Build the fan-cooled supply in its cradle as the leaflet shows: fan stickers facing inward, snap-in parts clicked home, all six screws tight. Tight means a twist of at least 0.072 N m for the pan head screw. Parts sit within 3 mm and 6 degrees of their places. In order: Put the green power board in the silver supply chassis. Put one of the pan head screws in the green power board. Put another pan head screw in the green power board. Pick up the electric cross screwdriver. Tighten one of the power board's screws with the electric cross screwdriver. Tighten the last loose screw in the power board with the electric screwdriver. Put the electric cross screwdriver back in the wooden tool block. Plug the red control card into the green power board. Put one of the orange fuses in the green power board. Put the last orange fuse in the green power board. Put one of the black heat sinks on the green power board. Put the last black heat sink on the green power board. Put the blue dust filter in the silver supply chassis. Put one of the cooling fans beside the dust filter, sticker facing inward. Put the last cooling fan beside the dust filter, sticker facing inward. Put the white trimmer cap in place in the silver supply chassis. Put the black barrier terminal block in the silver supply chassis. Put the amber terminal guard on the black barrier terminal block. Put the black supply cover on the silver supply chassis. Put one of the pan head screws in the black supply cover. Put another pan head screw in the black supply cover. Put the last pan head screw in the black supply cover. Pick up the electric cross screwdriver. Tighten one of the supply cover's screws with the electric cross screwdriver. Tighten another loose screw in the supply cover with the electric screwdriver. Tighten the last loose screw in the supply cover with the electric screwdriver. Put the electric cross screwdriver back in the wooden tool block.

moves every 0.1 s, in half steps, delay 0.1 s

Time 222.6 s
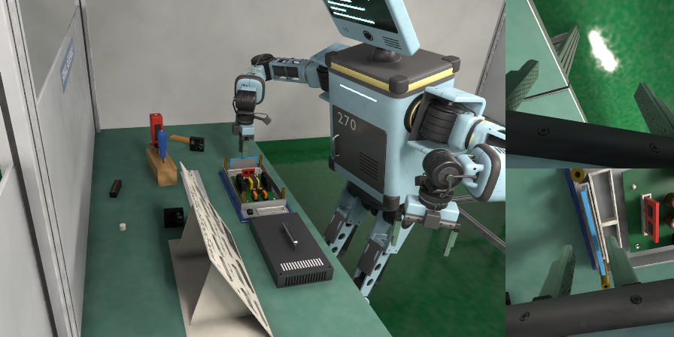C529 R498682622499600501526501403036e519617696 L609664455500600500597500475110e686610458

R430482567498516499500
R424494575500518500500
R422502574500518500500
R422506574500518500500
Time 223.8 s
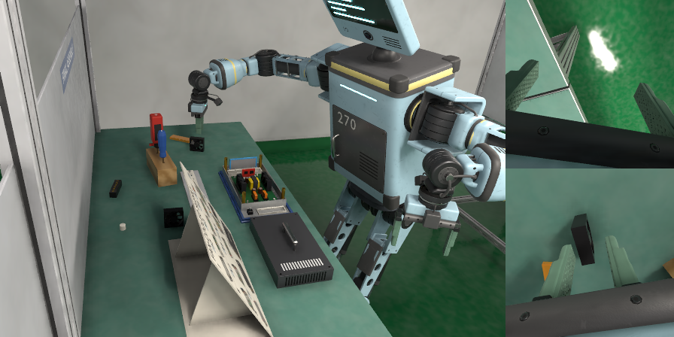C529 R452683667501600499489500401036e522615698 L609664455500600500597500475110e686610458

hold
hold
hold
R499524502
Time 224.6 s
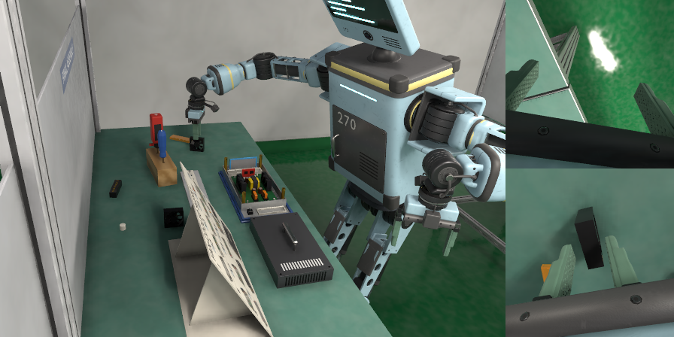C529 R451693668501600500489500401036e520618696 L609664455500600500597500475110e686610458

hold
hold
hold
R500500500500500500464
hold
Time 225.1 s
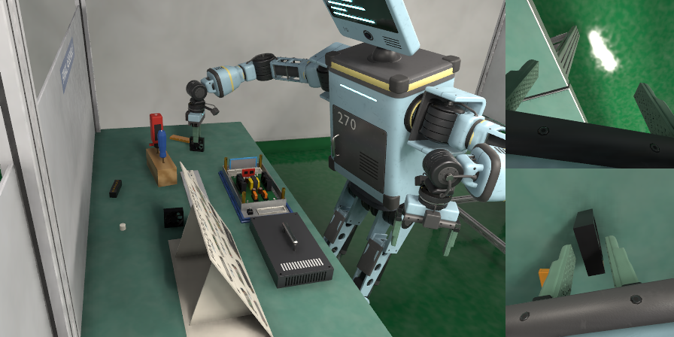C529 R451694668500600500489500401036e520619696 L609664455500600500597500475110e686610458

hold
hold
hold
hold
R500492500
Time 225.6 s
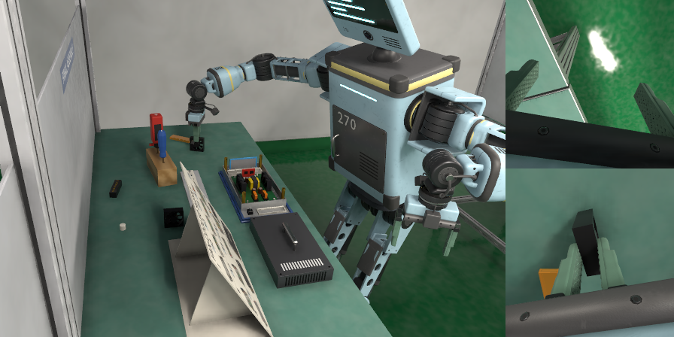C529 R451694668500600500489500401019e520619696 L609664455500600500597500475110e686610458

R501484498500496500500
R507472490499482502500
R513466480499468502500
R520466472500454500500
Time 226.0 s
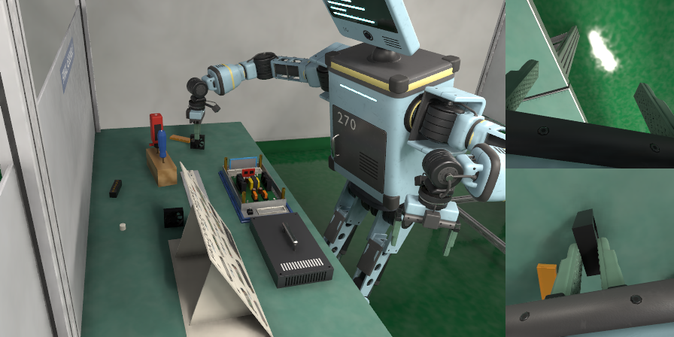C529 R452689666499600500502500400019e521617698 L609664455500600500597500475110e686610458

R524472468501442498500
R527478467501438498500
R528480465500438500500
R528480465500440500500
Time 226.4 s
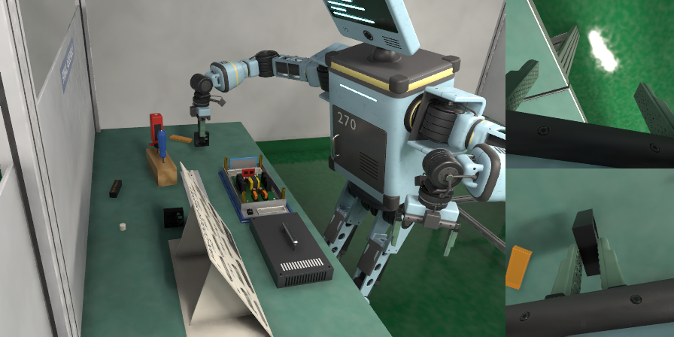C529 R458684659500600501545501411019e523615699 L609664455500600500597500475110e686610458

R528482465500440500500
R525482466500438500500
R525482466501438498500
R525482466501440498500
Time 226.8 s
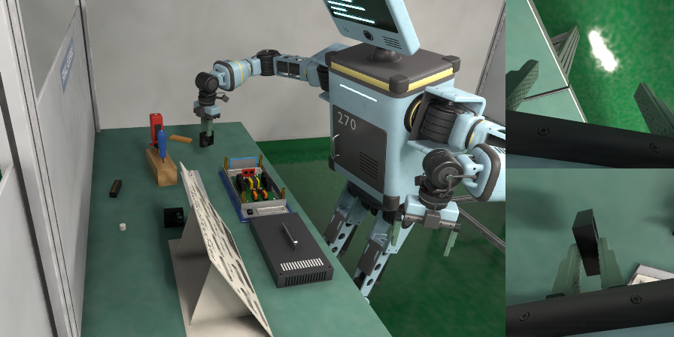C529 R464679651500600501580501440019e523615700 L609664455500600500597500475110e686610458

R526482464500440500500e496490498
R528482465500438500500
R527482467500438500500
R527482467501440498500
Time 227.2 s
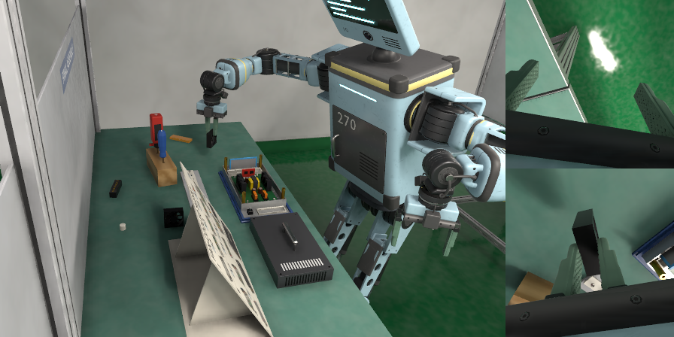C529 R468676645499600502597501476019e523613700 L609664455500600500597500475110e686610458

R526482464501440498500
R526482464501440498500
R528482465501438498500
R527482467500438500500
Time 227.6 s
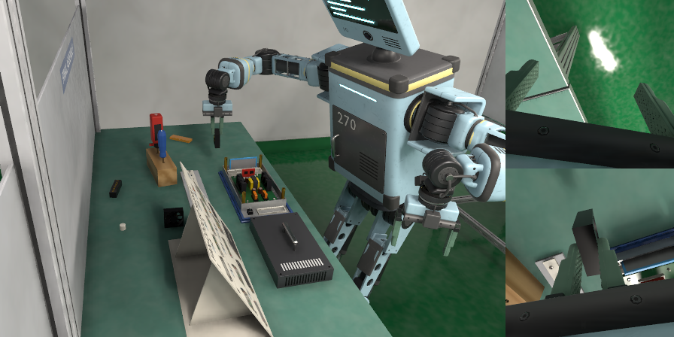C529 R474672637500600502598500522019e521613698 L609664455500600500597500475110e686610458

R525482466500438500500
R525482466501440498500
R526482464501440498500
R527482467501438498500
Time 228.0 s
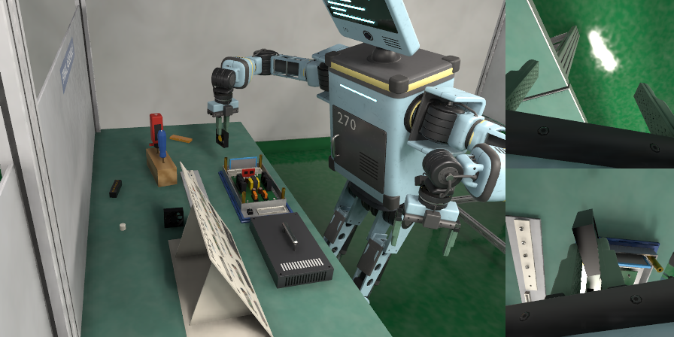C529 R481668629499600503574499567019e518614695 L609664455500600500597500475110e686610458

R527482467501438498500e485494485
R528482465501440498500
R526482464501440498500
R526484464501438498500
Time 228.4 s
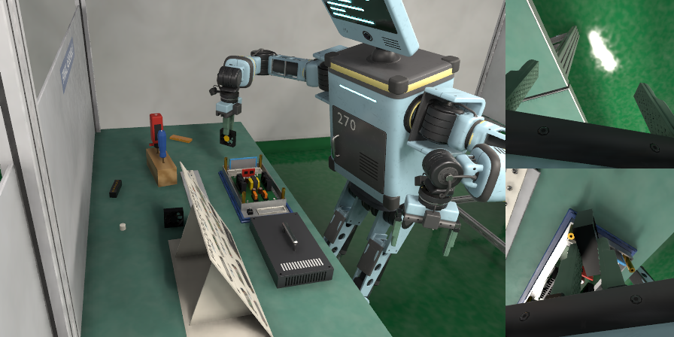C529 R486664622499600503542497591019e516613693 L609664455500600500597500475110e686610458

R527490467501438498500
R525504466499440497500
R524524468501442498500
R521556473501450498500
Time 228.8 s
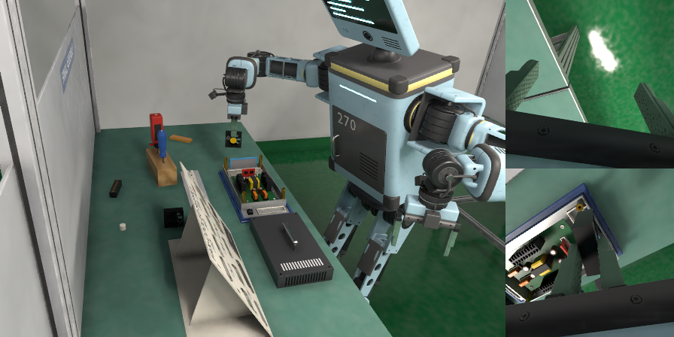C529 R491664615499600504497496600019e512614688 L609664455500600500597500475110e686610458

R518578478501460498500e492522485
R511578488501476498500
R503562495
R503536499
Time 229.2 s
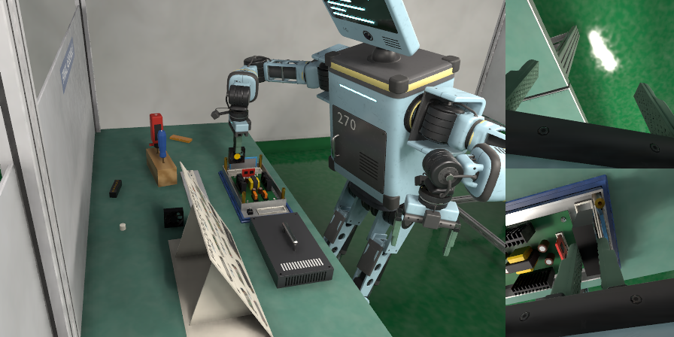C529 R494679611499600505472495596019e510619684 L609664455500600500597500475110e686610458

hold
hold
R500500500
R498502499
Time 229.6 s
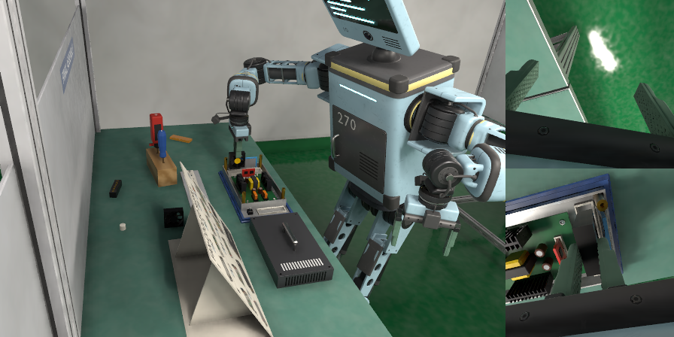C529 R494682611499600504472495596019e510620684 L609664455500600500597500475110e686610458

R498516499499498502500
R500528500
R501520503499500502500
R499506502
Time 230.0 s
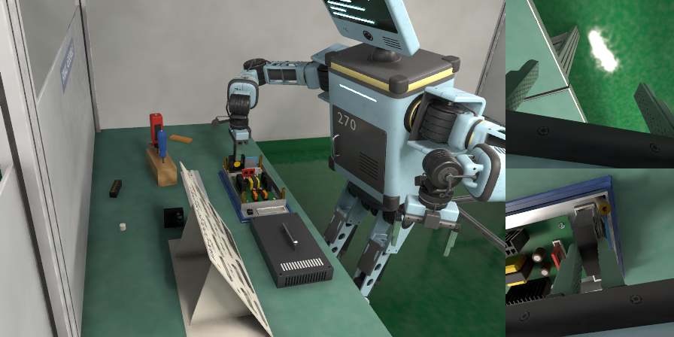C529 R494686611498600504471496596019e511622684 L609664455500600500597500475110e686610458

hold
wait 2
R503502499
R503506499
R500510500
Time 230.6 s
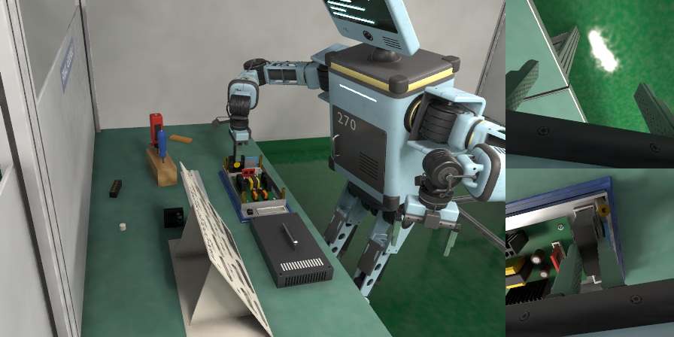C529 R494686611497600504472496596019e511622684 L609664455500600500597500475110e686610458

R500510500
R500510500
R500512500
R500512500
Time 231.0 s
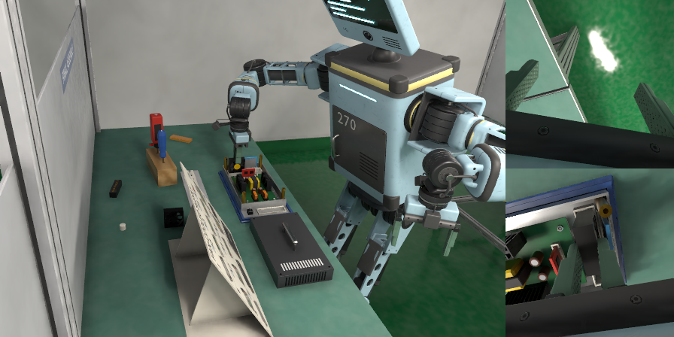C529 R494689611498600504472496596019e511623684 L609664455500600500597500475110e686610458

R500510500
R500510500
R500508500
R500504500
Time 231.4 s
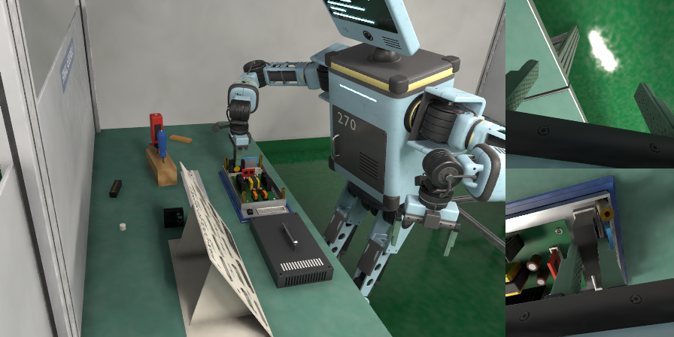C529 R494691611498600504472496596019e511624684 L609664455500600500597500475110e686610458

hold
hold
R500502500500500500515
R500500500500500500505
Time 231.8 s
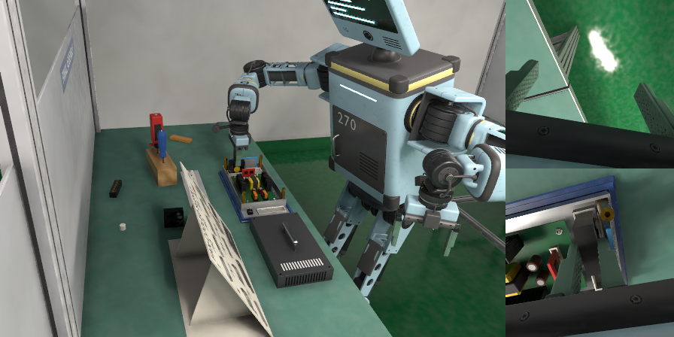C529 R494691611498600504472496596022e511624684 L609664455500600500597500475110e686610458

hold
hold
hold
hold
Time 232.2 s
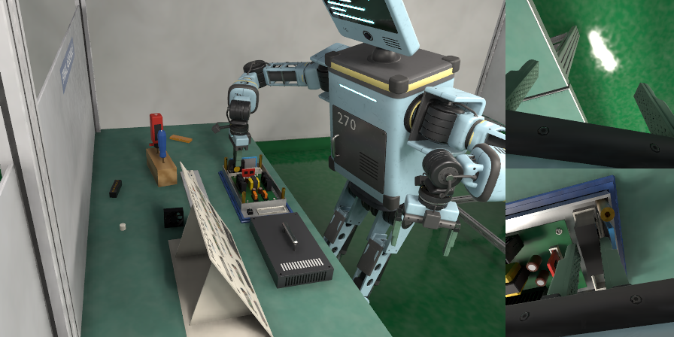C529 R494691611498600504472496596024e511624684 L609664455500600500597500475110e686610458

hold
hold
hold
R500474500
R500452500
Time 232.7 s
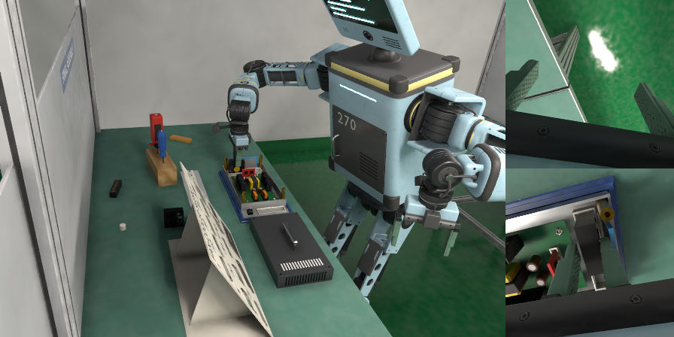C529 R495690611498600504472496596024e511623684 L609664455500600500597500475110e686610458

R500462500
hold
R500500500
hold
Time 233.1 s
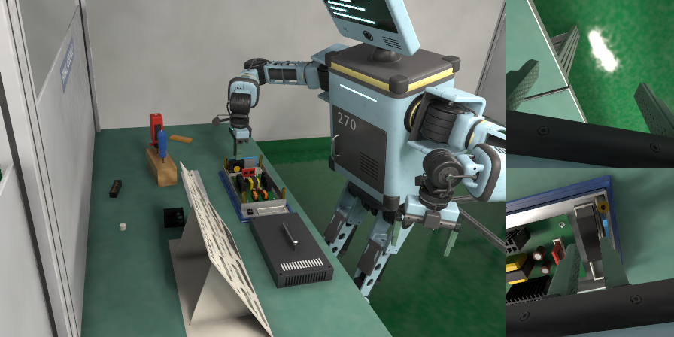C529 R494684611498600504472496596024e511621685 L609664455500600500597500475110e686610458

R500498500500500500512
R500486500
R500474500
R500480500
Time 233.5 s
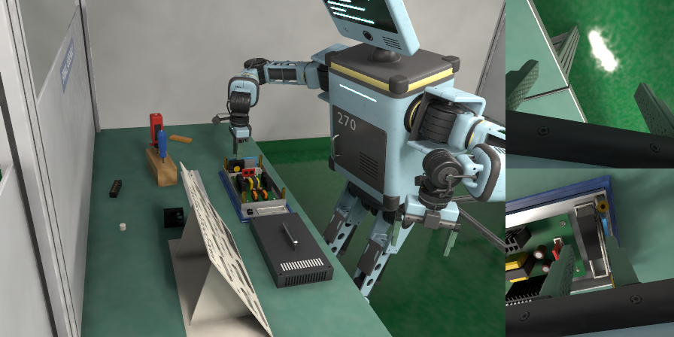C529 R494681611497600504472496596036e511620685 L609664455500600500597500475110e686610458

hold
hold
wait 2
B504501500
B515502500
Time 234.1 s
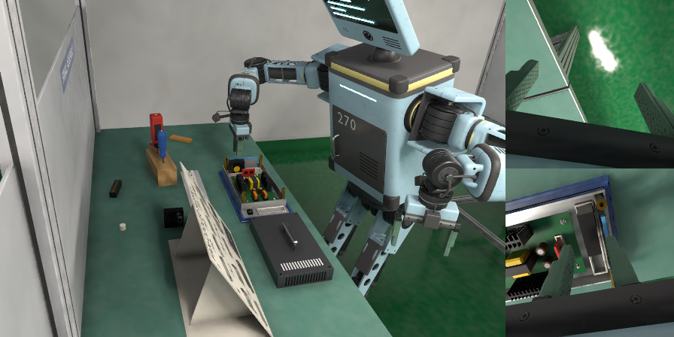C529 R494680611497600504472496596036e510620684 L609663455500600500597500475110e685610458

B531504500
B545506501
B553507501
B555507500
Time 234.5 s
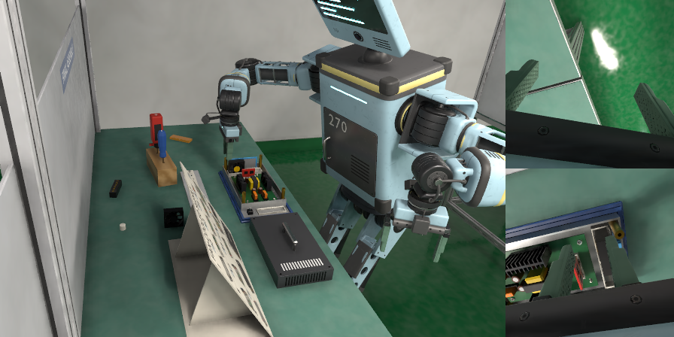C529 R480680600497600504471496596036e496620674 L594664445500600500597500475110e672610448

R502498501 B551507500
B542506500
B528504501
B512502500
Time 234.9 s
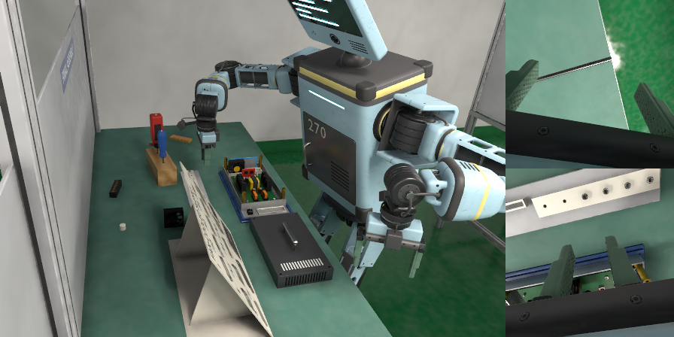C529 R465680589498600504471496596036e483620665 L580664434500600500597500475110e659610439

hold
hold
hold
hold
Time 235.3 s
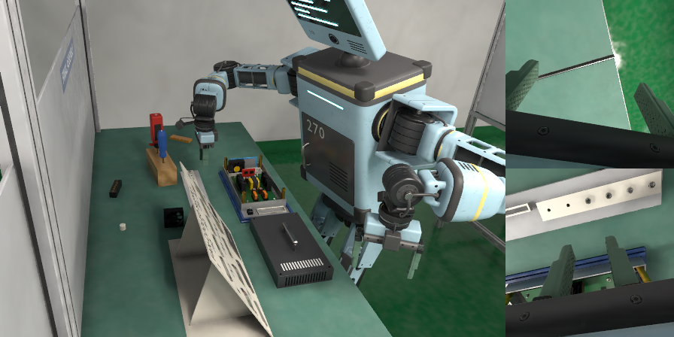C529 R465680589497600504471496596036e481620663 L580663434500600500597500475110e656610437

hold
hold
hold
hold
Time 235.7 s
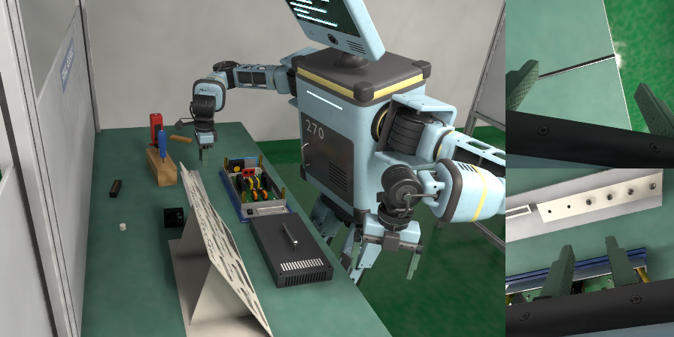C529 R465680589497600504471496596036e481620663 L579664434500600500597500475110e656610437

hold
R493502476499500497500
R485502451501500494500
R479502430503502490500
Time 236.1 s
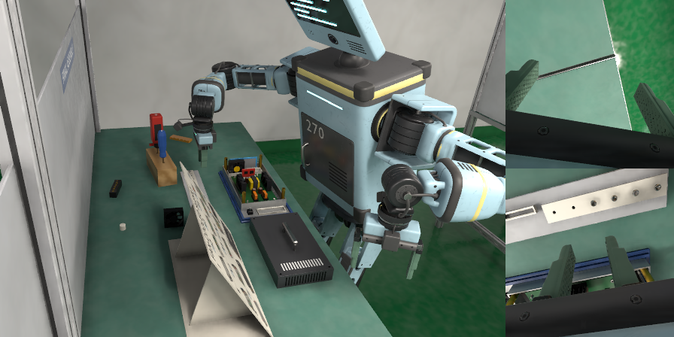C529 R463681584500600504471496596036e478622658 L579664434500600500597500475110e656610437

R475504414501502489500
R474504409501502489500
R472504408501502489500
R472504408501502489500
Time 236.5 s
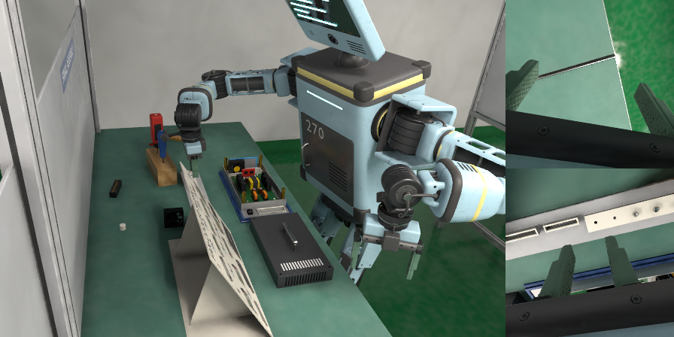C529 R458681565508600505473497596036e470625638 L579664434500600500597500475110e656610437

R475504407499502488500
R473504406499502488500
R472504408501502489500
R472504408501502489500
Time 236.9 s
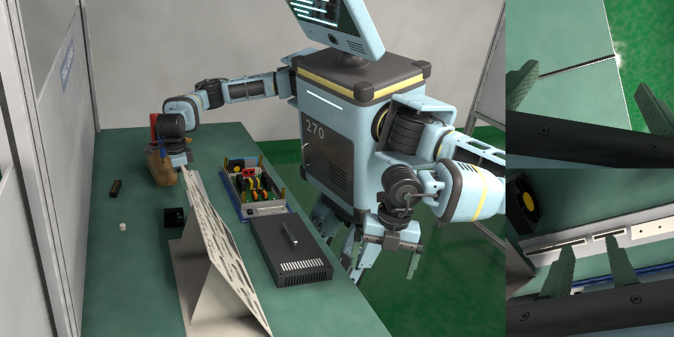C529 R453682547517598506474499597036e468627621 L579664434500600500597500475110e656610437

R475504412501502489500
R480502428500502491500
R484502446500500496500
R488502471
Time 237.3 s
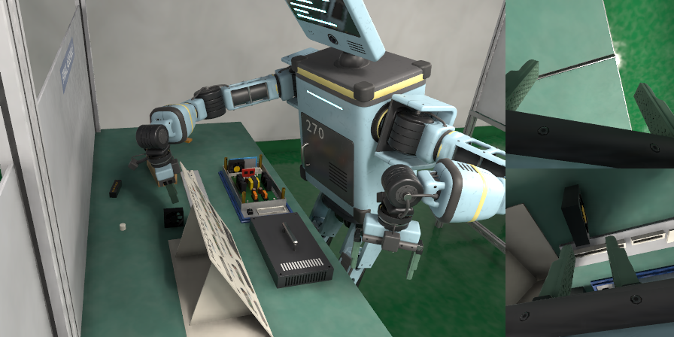C529 R448683529525596507475500597036e471626593 L579664434500600500597500475110e656610437

hold
hold
R499500502
R500504500500502500500
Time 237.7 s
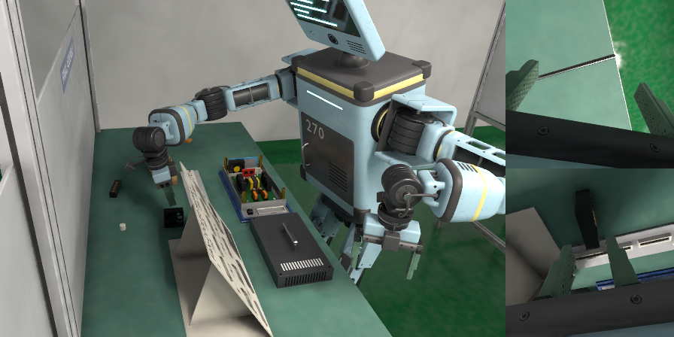C529 R447683528525597507475500597036e472626592 L579664434500600500597500475110e656610437

R502522501e501504503
R504542502500504500500
R503550504
R500544500
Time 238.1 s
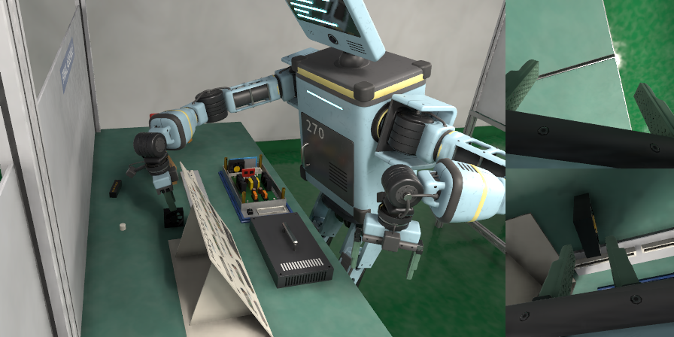C529 R448690528525597506477500597036e472629592 L579664434500600500597500475110e656610437

R500526500
hold
R500500500
hold
R500500500500500500464
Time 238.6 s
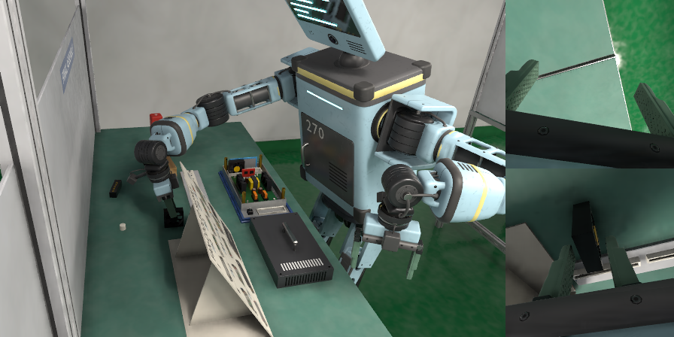C529 R448694528525597506477500597036e473630591 L579664434500600500597500475110e656610437

hold
hold
hold
hold
